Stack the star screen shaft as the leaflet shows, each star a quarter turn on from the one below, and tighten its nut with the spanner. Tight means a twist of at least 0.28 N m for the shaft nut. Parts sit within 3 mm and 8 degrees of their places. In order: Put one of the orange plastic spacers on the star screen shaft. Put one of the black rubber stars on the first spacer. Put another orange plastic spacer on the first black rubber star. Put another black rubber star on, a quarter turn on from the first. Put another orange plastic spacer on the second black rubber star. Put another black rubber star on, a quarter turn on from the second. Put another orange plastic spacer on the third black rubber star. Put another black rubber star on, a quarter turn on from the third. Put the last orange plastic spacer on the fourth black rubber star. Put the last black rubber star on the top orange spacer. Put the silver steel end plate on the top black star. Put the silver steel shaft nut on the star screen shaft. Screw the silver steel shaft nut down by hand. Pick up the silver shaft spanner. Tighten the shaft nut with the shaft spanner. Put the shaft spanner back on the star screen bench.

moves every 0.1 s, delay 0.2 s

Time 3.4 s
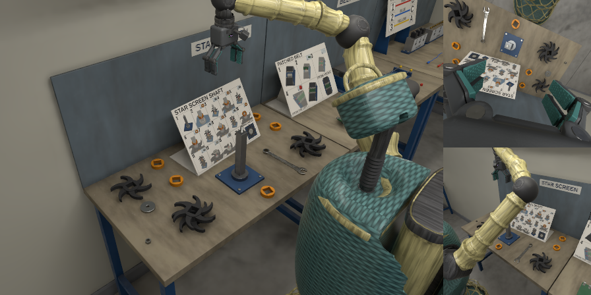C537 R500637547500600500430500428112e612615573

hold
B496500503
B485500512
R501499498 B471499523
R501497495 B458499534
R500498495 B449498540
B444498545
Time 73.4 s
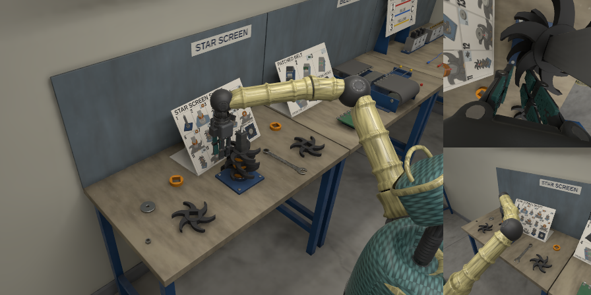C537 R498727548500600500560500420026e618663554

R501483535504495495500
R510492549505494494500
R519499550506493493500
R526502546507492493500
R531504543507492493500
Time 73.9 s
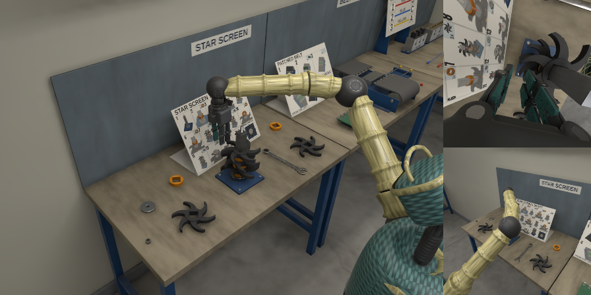C537 R500719564508599507566500425026e615662552

R536506542508491493500
R538507542508491493540
R540507540509490493540e529505511
R540508538509489493540e531505511
R540509537510489493538e531504510
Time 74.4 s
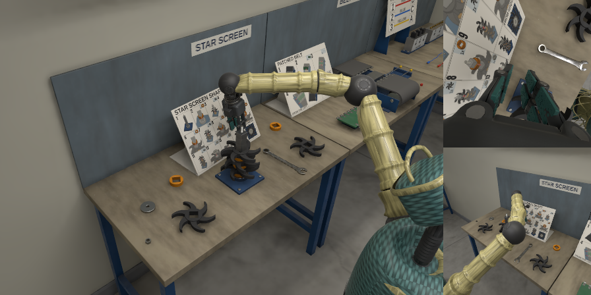C537 R518722588517596522577500437036e625663557

R539508536510489493500e532504509
R537508537511488494500
R536509539511487494500
R537511539511487494500
R537512538512487495500
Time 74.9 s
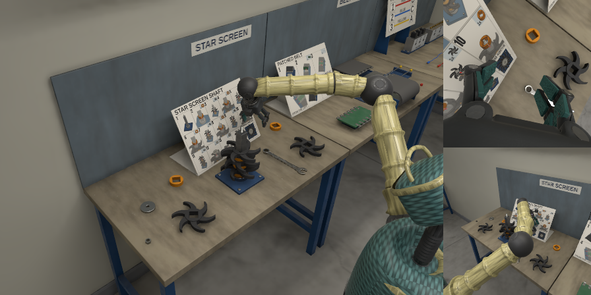C537 R539726609521588543589501455085e643666562

R537513538512487496500
R536515539511487497500
R534519539511487497500
R530523538511488498500
R521524532510489499500
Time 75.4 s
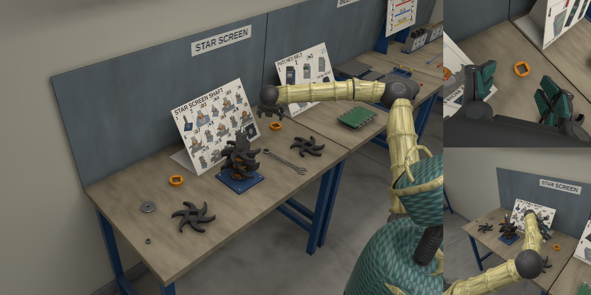C537 R559734631514575565598500478085e665674567

R512522525509491499500
R505519513506494499500
R501515503503497500500
R500508499
hold
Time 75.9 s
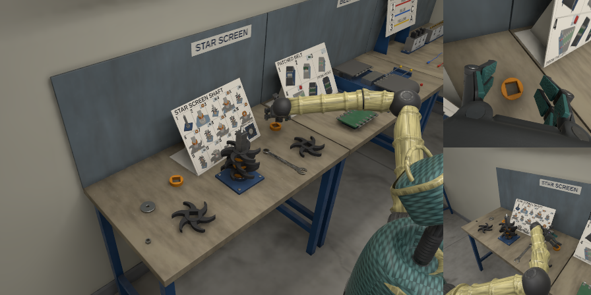C537 R567745645504565576600500494085e679685572

R499500499
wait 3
R500499499
hold
hold
R500503503
R501508507
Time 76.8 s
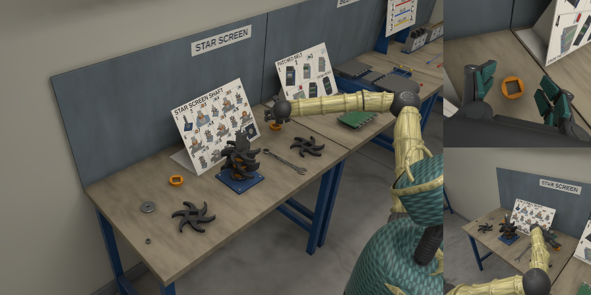C537 R567747644504564576600500495085e679686572

R501516509
R501520508
R500518505
R499513501
R499506499
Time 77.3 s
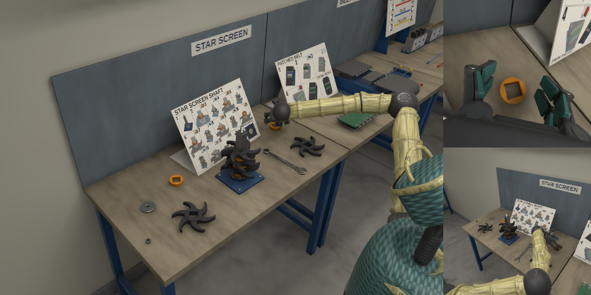C537 R567753648504564576600500495085e678689573

hold
hold
R500499500500500500460
R500499500500500500460
R500499499500500500460
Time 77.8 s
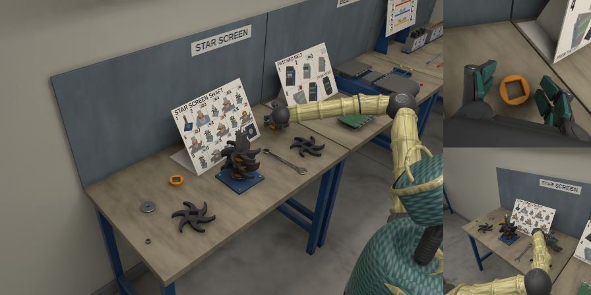C537 R567757648504564576600500495085e677690574

R500499499500500500460
R500499499500500500490
R499499499500500500490
R499499499500500500490
hold
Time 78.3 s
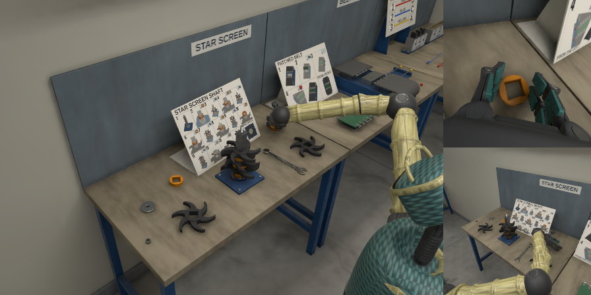C537 R567757648504565576600500495056e677690574

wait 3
R500489499
R498479495501499499500
R491471482
R484469469502498500500
R480467461502498499500
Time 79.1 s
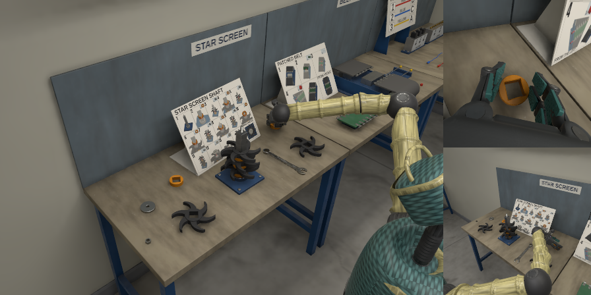C537 R566753648503564577600500496056e678688573

R480466461502498499500
R481467462501497499500
R482469463501497499500
R480469462502497500500
R480469460502497500500
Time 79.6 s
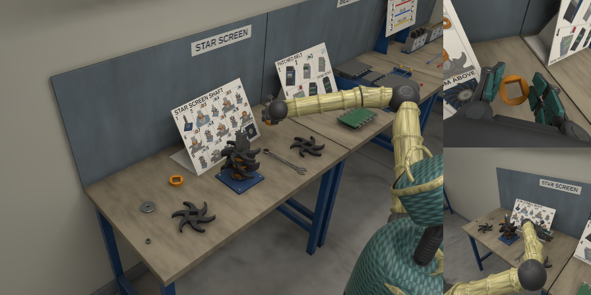C537 R557736629501562579600499500056e674677568

R480470459502497499500
R479470459501496499500
R479469459501496499500
R481468459502497500500
R481468460502496500500
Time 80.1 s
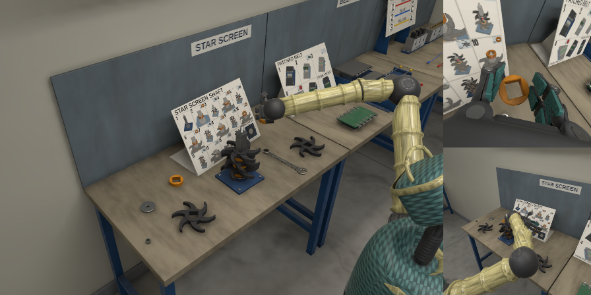C537 R546719607496559581600498506056e667664561

R480468462501496499500
R480470462502496499500
R479471461502496500500e484482483
R477470461502496500500e483483483
R476469462501496500500
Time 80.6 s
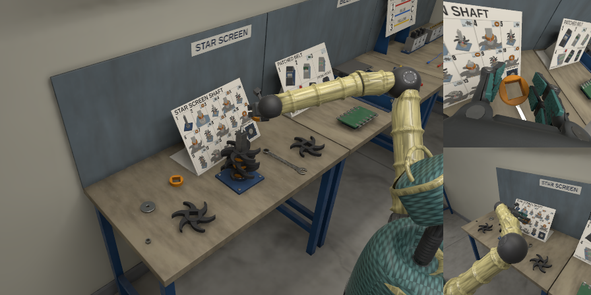C537 R535702585491556582599496513056e659652551

R477472461501496500500
R479477459502496500500
R479486457502497500500
R479496458501497500500
R486512470501497500500
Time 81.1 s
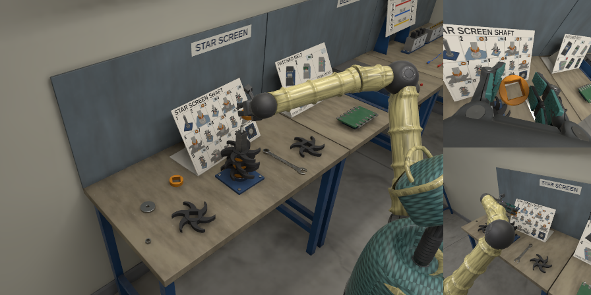C537 R523687563485553583598496521056e649642540

R494524485
R499525497
R500519500
R501510500
hold
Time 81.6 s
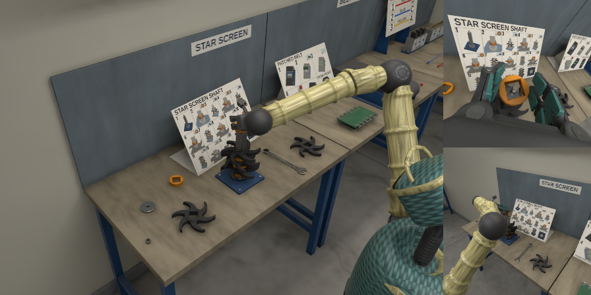C537 R517692550482552584597496524056e640639536

hold
R500499499
R500500499
R499504499
R499508499
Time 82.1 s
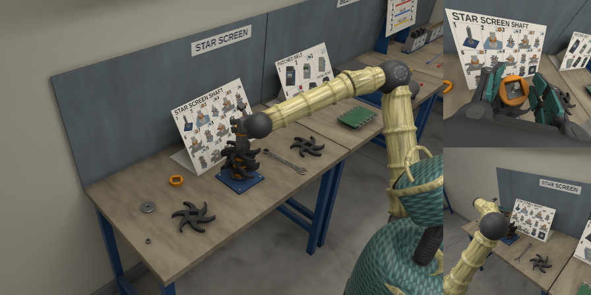C537 R517696550482552583597496524056e640639536

R500506502
R501504505499500500500
R500505505495500501500
R500506502491500501500
R500505502490500501500
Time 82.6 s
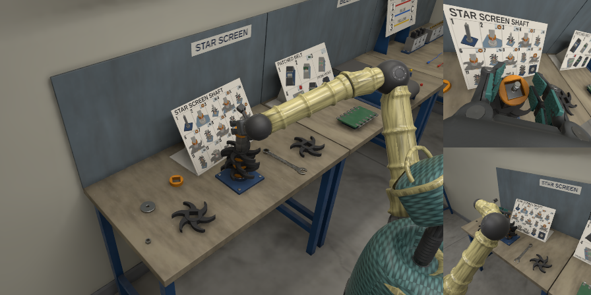C537 R517699551482553583597496524056e640640537

R500508502491500500500
R500518501494500500500
R500528500
R500533500
R500532500
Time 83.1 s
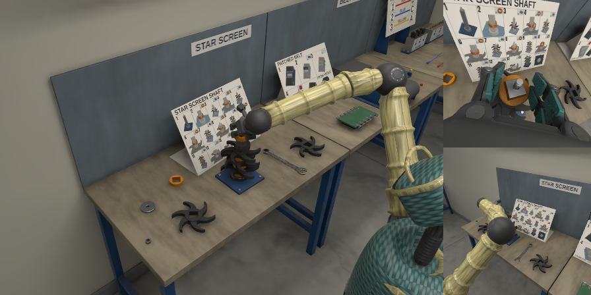C537 R517706552482565574597500524056e641645543

R500522499
R499511500500500500518
hold
hold
hold
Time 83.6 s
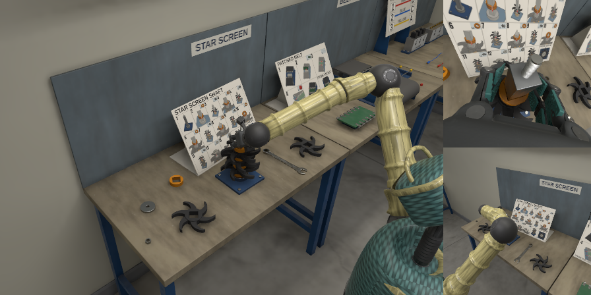C537 R517718552481564574597500524064e638647545

hold
hold
R502493491499500500500
R503485482498500500500
R502479469494502499500
R498480459490504497500e490491488
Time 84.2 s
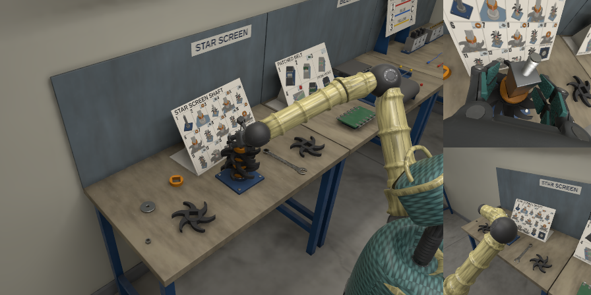C537 R518716550481565573597500524074e638647545

R487494457488504497500
R477509459487504497460
R470518461486505497460
R467521461486505497460
R466519462486504498465
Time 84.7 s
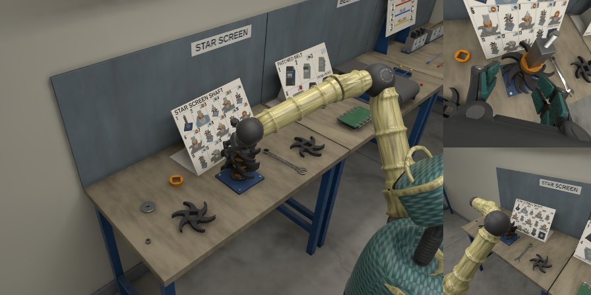C537 R512713529489579560598500517071e630643539

R465517463485504499500
R465515462485505499500
R464515461486505499500e458516494
R464519463486504499500
R464523466486504500500
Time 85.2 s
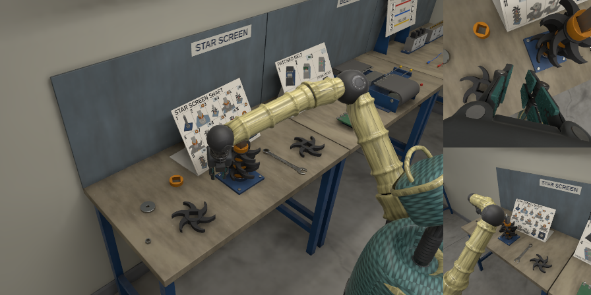C537 R493722508497592538600500508028e606647533

R463525469486504500500
R462526470487504500500
R463530473488504501500
R465532475488504501500
R471530478490503501500
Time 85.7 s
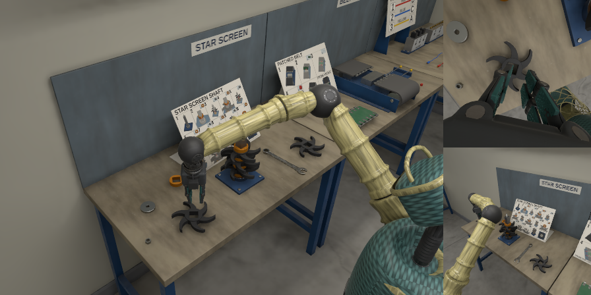C537 R474734490501599515600499500028e584658529

R478526483493502501500
R488521490495501501500
R496516496
R500509500
hold
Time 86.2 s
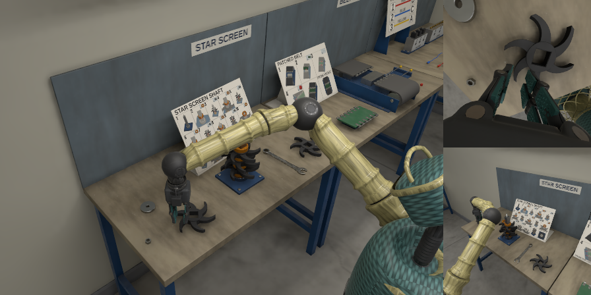C537 R462748481501600501600499496028e571670527

hold
hold
hold
R500500500
R500501500
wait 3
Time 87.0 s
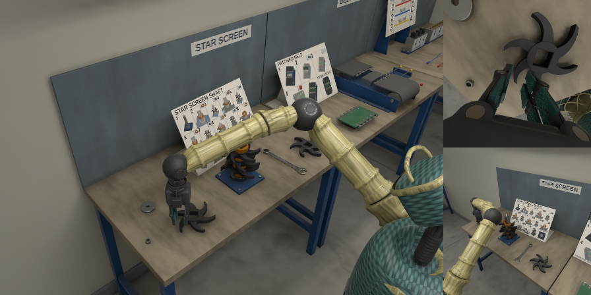C537 R462750481500600500600500496028e571671528

R499503495500501500500
R498507490
R498516490
R499523493
R500521497
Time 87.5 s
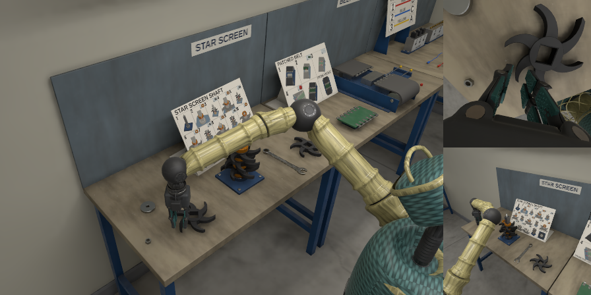C537 R461752478500600500600500495028e569672527

R501514499
R501506500
R500502500
hold
R500500499500501500472
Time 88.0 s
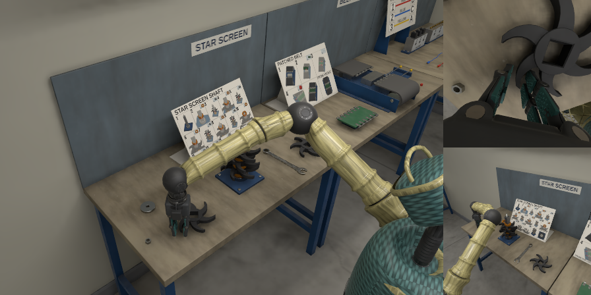C537 R462760477500600500600500495028e567675527

hold
R500500500500500500500
hold
hold
hold
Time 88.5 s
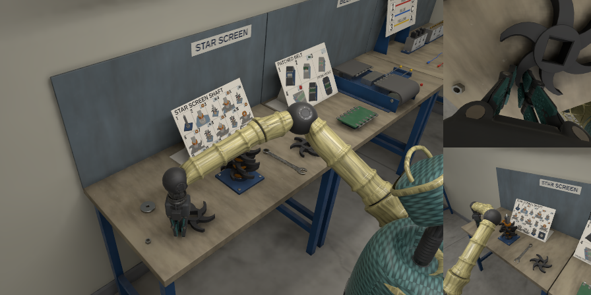C537 R461761477500600500600500495015e567675527

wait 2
R500489499500499500500
R502477500500498500500
R511465505501496499500
R521458511502493498500
R527456514503492498500
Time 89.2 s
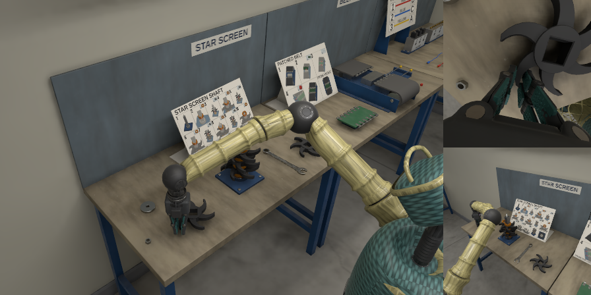C537 R462756477500600500600500496015e568673527

R530457515503492498500e529483512
R530457517503491497500
R529458520502490497500
R528459522502490498500
R528460523503490498500
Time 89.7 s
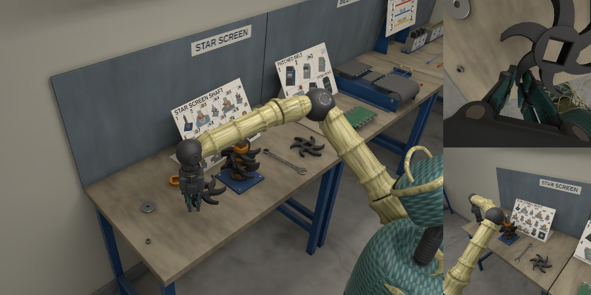C537 R476733485502600504599498511015e583663533

R528460523503490498500
R528459524503490498500
R527459528503490498500
R526460531503489498500
R525463531503489499500
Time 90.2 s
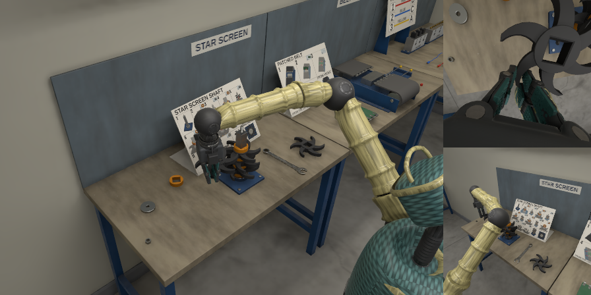C537 R491711498503600508595495529015e600656539

R526467531503490499500e527499513
R529474533502490499500
R531482536502491499500
R533493537502491499500
R532503534502492499500
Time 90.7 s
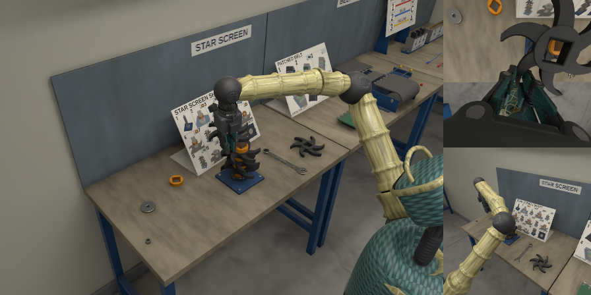C537 R506693515502599513588492548015e617655547

R523516524502494499500
R513525511502496499500
R504524502e505512510
R500516499
R499508500
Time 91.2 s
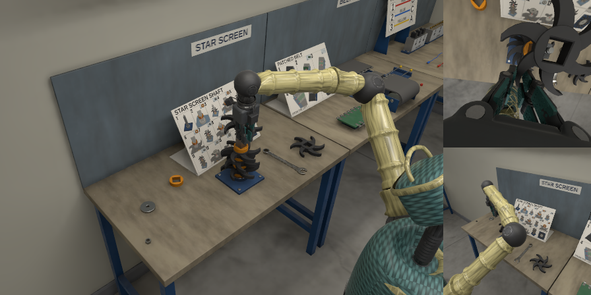C537 R519697530501599515581490558015e632661557

hold
hold
hold
R501503499500499501500
R501507499
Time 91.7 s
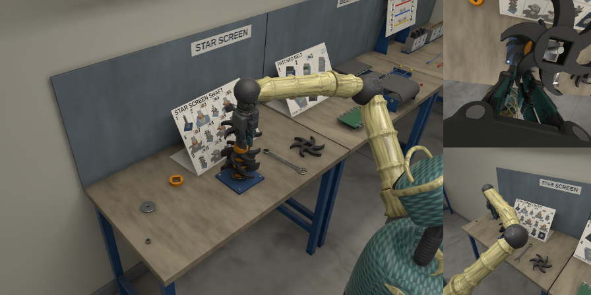C537 R519702530501599516580490559015e631664558

R500507502
R500503505500500500500
R500500503496500500500
R499499501492500501500
R499501501490500501500
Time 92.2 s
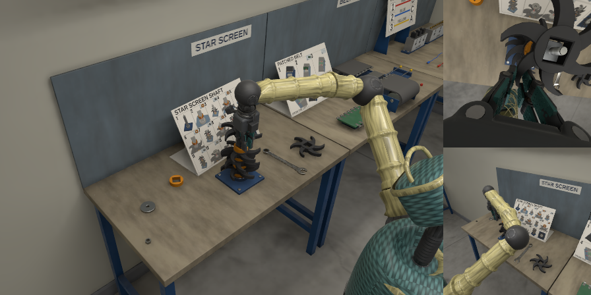C537 R520704531501599515580491559015e632665559

R499503501491500501500
R500512500494500500500
R500519499
R500524499
R500524498
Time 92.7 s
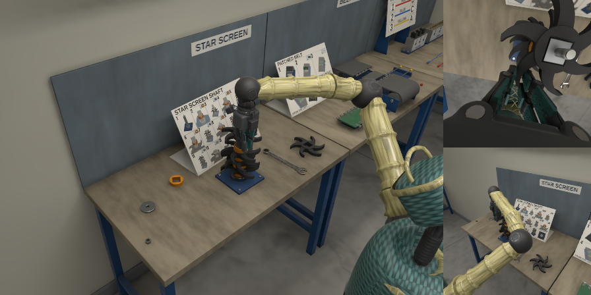C537 R520707532500600500580500559015e634670563

R500517499
R500508499500499501515
R500502499500499501511
R500500499500500500500
hold
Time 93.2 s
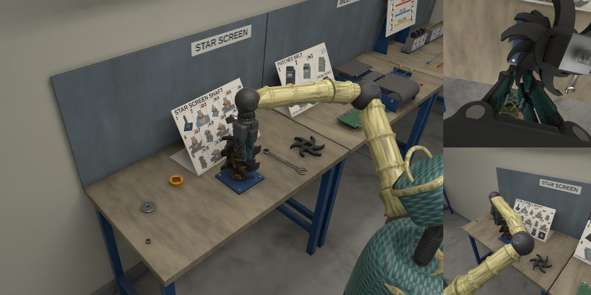C537 R520717531499600500580501560023e635673566

hold
hold
R502489495501501501500
R500479492503503502500
R484476492506507504500e488484488
R464482495509510506500e474481482
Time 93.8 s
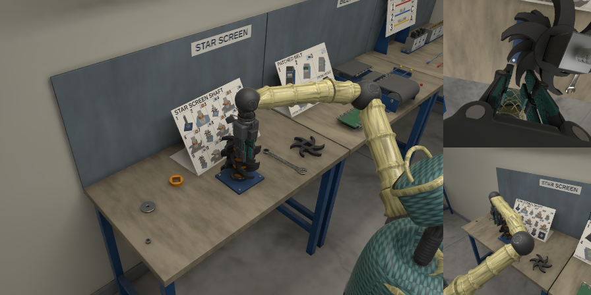C537 R520716531499600500581501559026e635672565

R453496500512511506500e466482479
R451506504513512506500
R452513505513512507500
R454517505514512506500
R457519506514512506500
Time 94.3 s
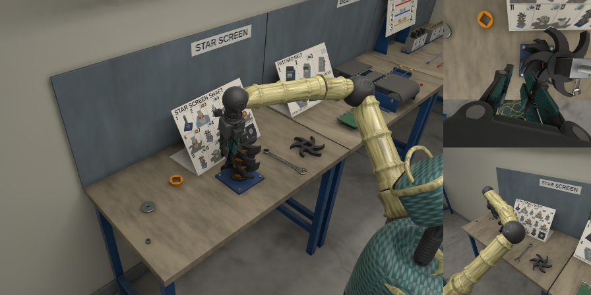C537 R502709529491598518590500544026e621663555

R459520507515511505540
R461523509515511504540
R462526509515511504540
R463528510516511504540
R464530510516511503517e453511473
